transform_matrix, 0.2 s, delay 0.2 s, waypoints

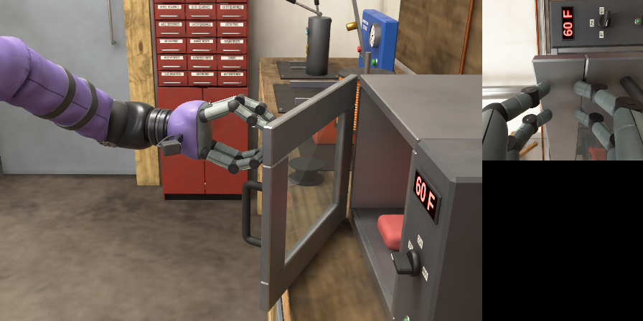R 533 462 1187, 97 -23 0, 0 0 -100, 26, tips 18 -21 147, 18 21 146, -18 21 146, -18 -21 146. Camera 504 -306 1456, -1 93 -37, 100 1 0
matrix: -0.232 0.001 0.973 0.533 -0.973 0.001 -0.232 0.462 -0.001 -1.000 0.001 1.187; gripper: 0.026; thumb: 0.018 -0.021 0.147; index: 0.018 0.021 0.146; middle: -0.018 0.021 0.146; ring: -0.018 -0.021 0.146

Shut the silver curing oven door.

matrix: -0.191 0.002 0.982 0.560 -0.982 0.001 -0.191 0.445 -0.001 -1.000 0.002 1.186; gripper: 0.027; thumb: 0.018 -0.022 0.146
